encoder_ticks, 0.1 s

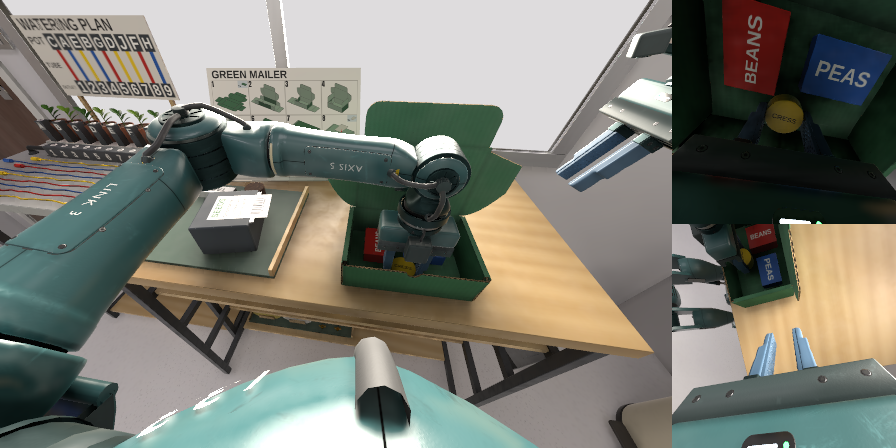R joints 89 60 -56 88 111 -109 128, 455 -304 193, 0 42 -91, 100 -1 0, 24. L joints 96 3 -92 94 -84 88 -89, 373 -76 25, 0 0 -100, -1 -100 0, 46. Torso joints 257. Base. Head 8 43. Camera 111 12 370, 72 10 -68, 14 -99 0
3062,2730,1406,3044,3315,807,3505,24,3141,2079,998,3118,1092,3047,1032,46,257,0,0,2048,2140,2537

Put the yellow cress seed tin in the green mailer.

3061,2730,1406,3044,3315,807,3505,24,3136,2079,994,3118,1088,3043,1033,56,257,0,0,2048,2138,2536
